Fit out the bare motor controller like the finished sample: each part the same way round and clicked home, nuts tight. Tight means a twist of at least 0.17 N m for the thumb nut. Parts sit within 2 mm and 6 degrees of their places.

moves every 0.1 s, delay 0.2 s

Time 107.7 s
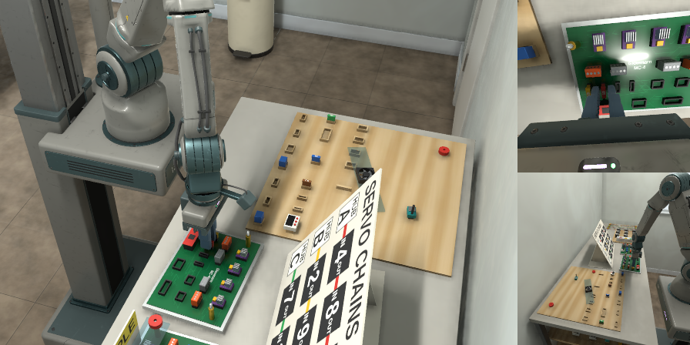C542 R476737464500600501467501406012e465603509

R521489518
R533496529
R544500539500499500500e515499525
R549500544500498500500e517500528
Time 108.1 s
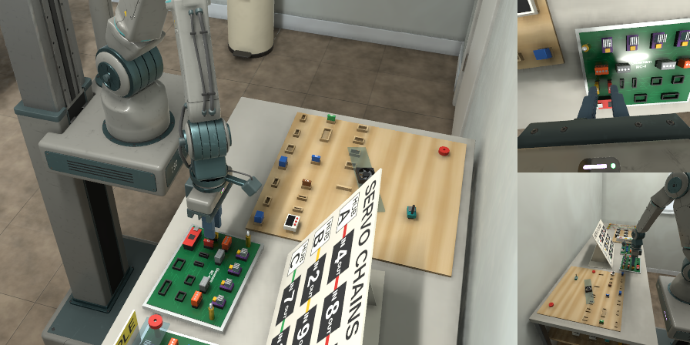C542 R480731468500600500467500406020e463600515

R552500547
R552500547500499499500
R552500547500498499500
R551500546
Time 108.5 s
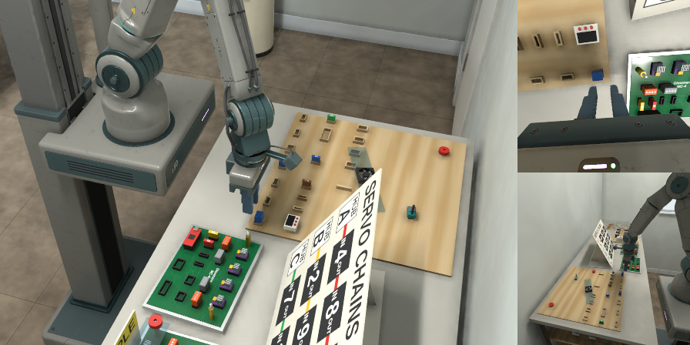C542 R499731485499600500469500405020e470600526

R546502542
R538505535501499500500
R525504523
R513503512
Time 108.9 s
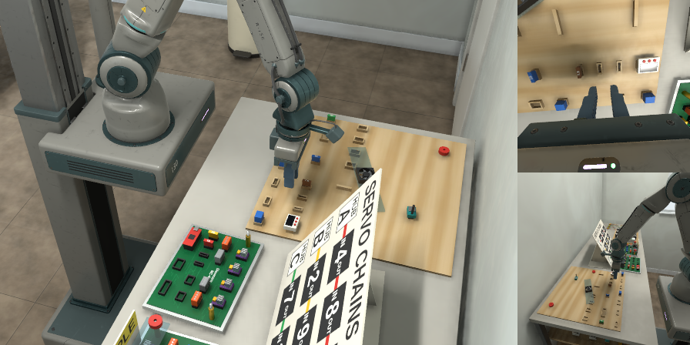C542 R520731504500600500470500405020e477602536

R505502505
hold
hold
hold
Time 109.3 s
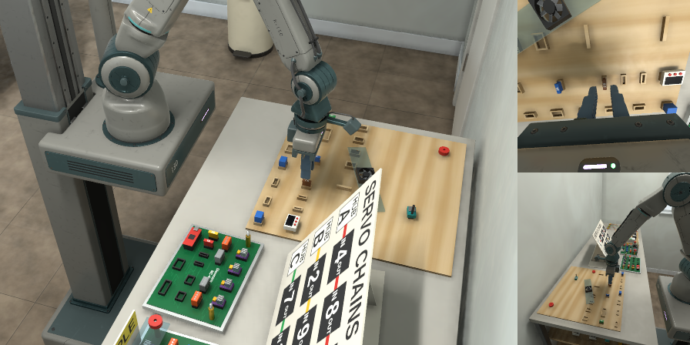C542 R527733511500600500471500404020e481604539

R500503499
R500508498
R499513498
R499515499
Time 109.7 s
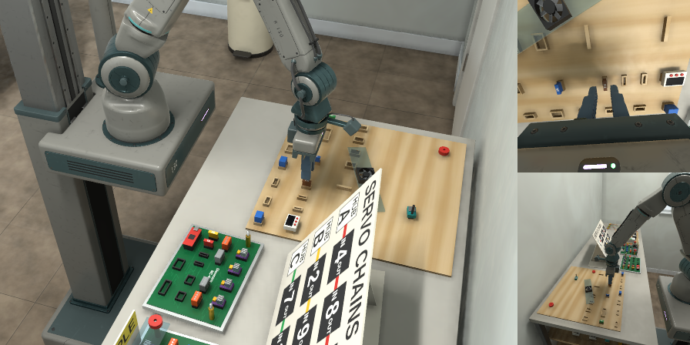C542 R527733511500600500471500404020e481605539

R499513499
R500510500
R500506500
hold
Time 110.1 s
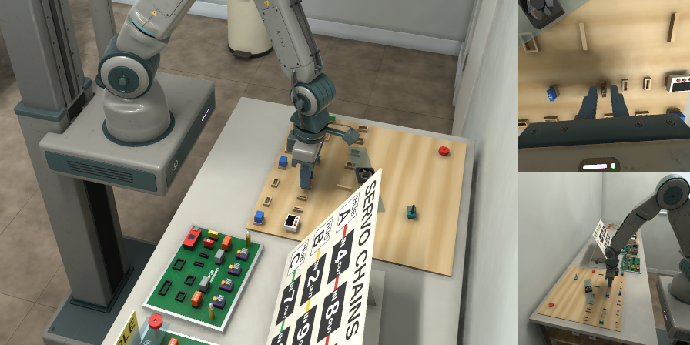C542 R527739510500600500471500404020e485607537

hold
R500499500499500500479
hold
R500500500500500500500
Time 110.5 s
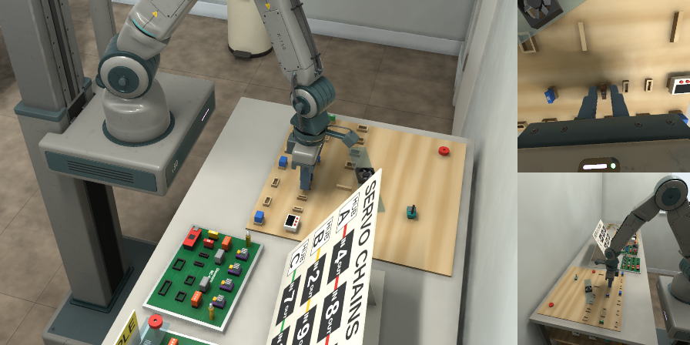C542 R527740510500600500471500404018e486608537

hold
hold
hold
R500495500
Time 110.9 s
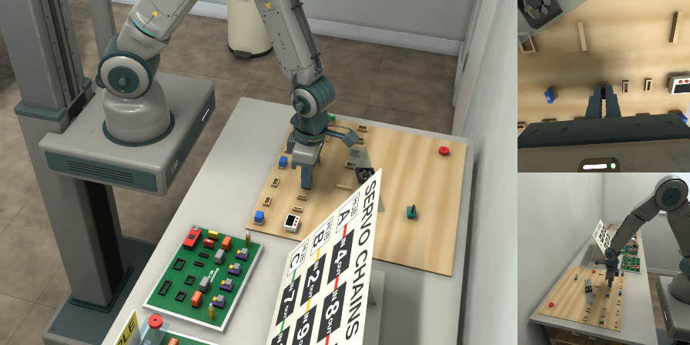C542 R527740510500600500471500404005e486608537

R500488499
R497476497
R492468493
R480468482
R469474470500501501500
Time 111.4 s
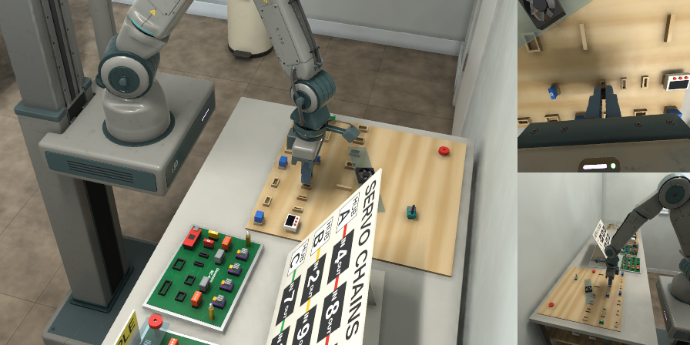C542 R526735510500600500471500404005e483605538

R459485460
R454495455500501500500e482493484
R452500452500501500500
R451500452500502500500
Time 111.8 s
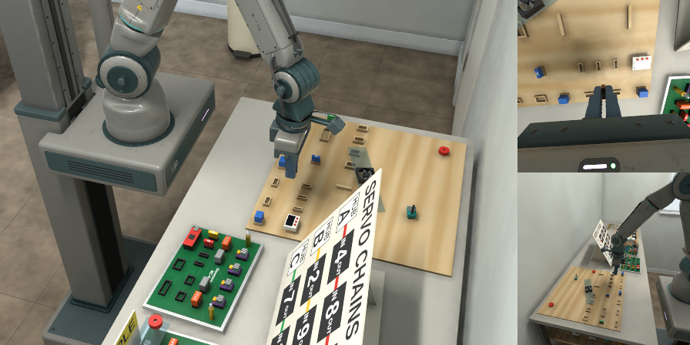C542 R515724499500600500470500405005e471599535

R450500452
R451501453499501501500
R453507454499501501500
R456514457
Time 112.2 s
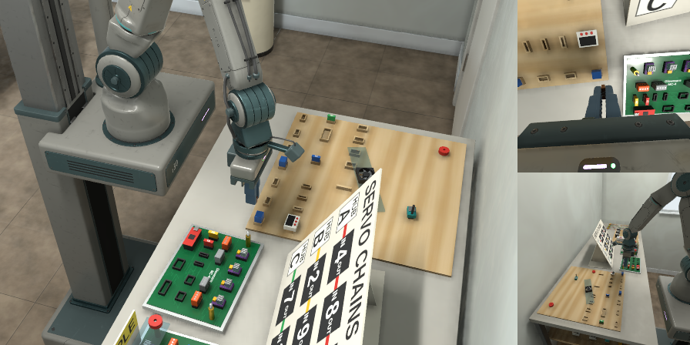C542 R495724479500600501468501405005e465598526

R464520465500501500500
R475522476
R487517487
R495510495
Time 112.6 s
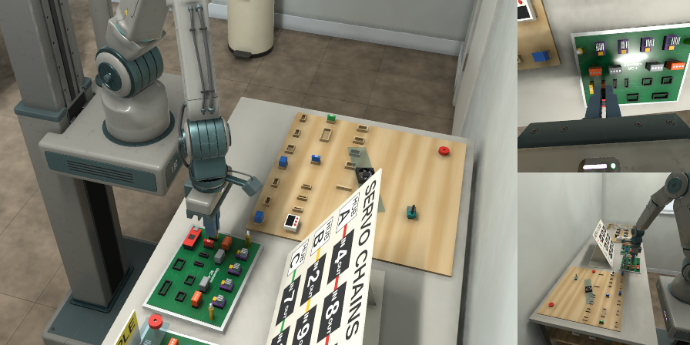C542 R477729462500600501467501406005e464601513

hold
R500501501500501500500
hold
hold
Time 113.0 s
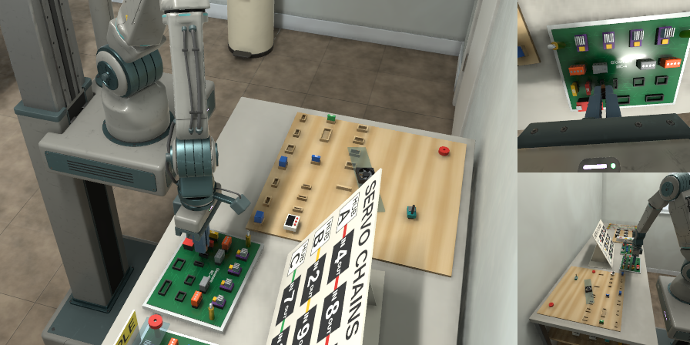C542 R474734458500600500467500406005e465604508

R501500501
R501501502
R501505501
R501508501
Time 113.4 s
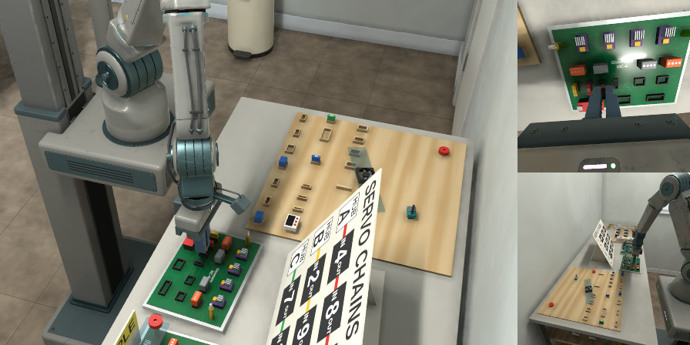C542 R474735458500600500466500406005e465604508

R500507501
R499504502
R500502501
R502502501
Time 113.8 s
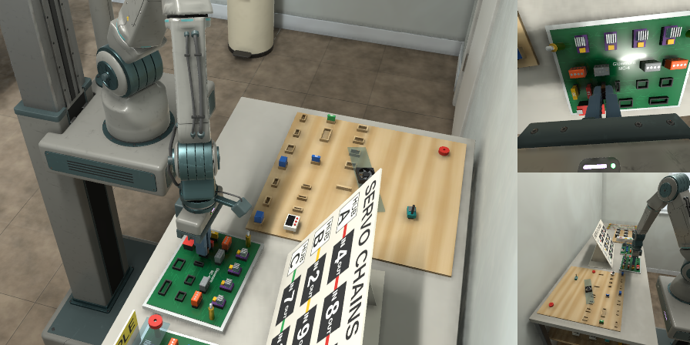C542 R474737459500600500466500406005e466605507

R502502499
R501502499
R500502499
R499503499
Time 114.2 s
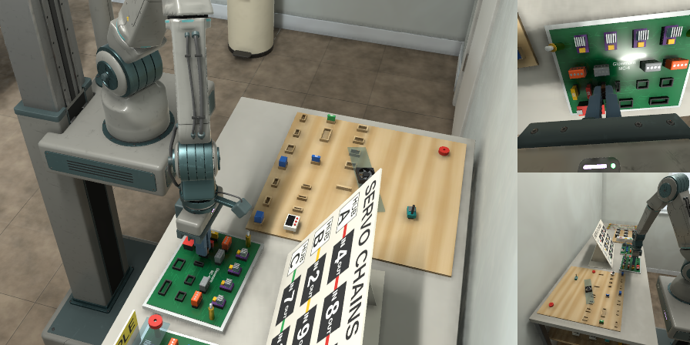C542 R474737459500600500466500406005e466605506

R499506500
R500509500
R501512500
R501512500
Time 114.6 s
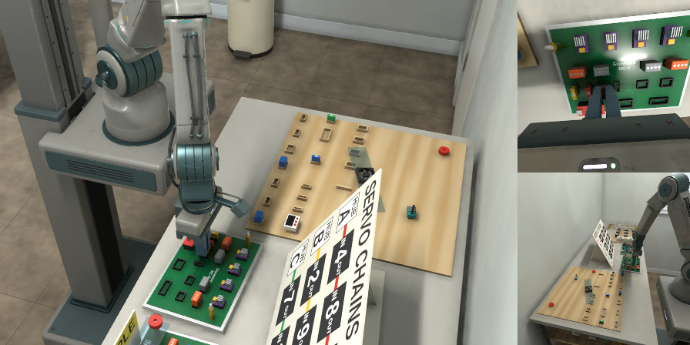C542 R474737459500600500466500406005e466605506

R500510501
hold
hold
R500502500
